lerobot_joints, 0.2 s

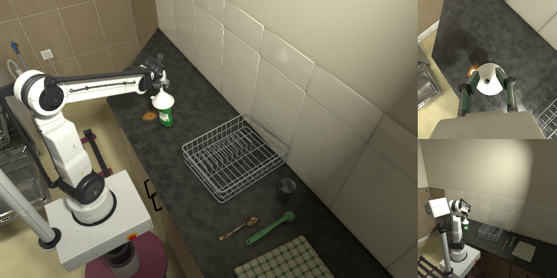R joints 64 3 118 21 62 141, 367 -511 260, 49 -29 -83, -51 -86 0, 40. Torso joints 299. Camera -821 -82 1255, 57 -34 -75, -51 -86 -1
{"j1.pos": 63.8, "j2.pos": 3.3, "j3.pos": 118.1, "j4.pos": 20.6, "j5.pos": 61.9, "j6.pos": 141.5, "grip.pos": 32, "t1.pos": 298.6}

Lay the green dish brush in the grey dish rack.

{"j1.pos": 63.9, "j2.pos": 2.4, "j3.pos": 116.5, "j4.pos": 20.7, "j5.pos": 61.9, "j6.pos": 141.3, "grip.pos": 32, "t1.pos": 298.6}
